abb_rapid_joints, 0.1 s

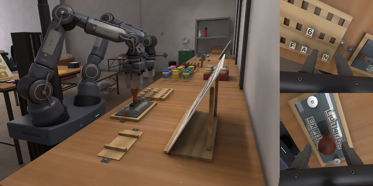R joints -74 49 -49 86 19 70 132, 399 79 127, 0 0 -100, 95 -30 0, 65. L joints 41 13 39 105 -31 67 -154, 403 315 112, 0 0 -100, 29 -96 0, 38. Torso joints 415. Base. Camera 799 -828 361, -37 89 -26, 93 37 -4
T_ROB_R: MoveAbsJ [-73.8,49.2,-48.6,86.1,19.3,70.0,132.2], vmax, fine, tool0;
T_ROB_R: g_MoveTo 64.9;
T_ROB_L: MoveAbsJ [41.0,13.2,38.6,104.6,-30.8,67.2,-153.8], vmax, fine, tool0;
T_ROB_L: g_MoveTo 38.0;
Set_torso [414.7];
Set_base [0.0,0.0,0.0];

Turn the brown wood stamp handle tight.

T_ROB_R: MoveAbsJ [-74.4,46.7,-49.8,82.5,17.5,75.6,133.0], vmax, fine, tool0;
Set_base [0.1,0.1,0.0];
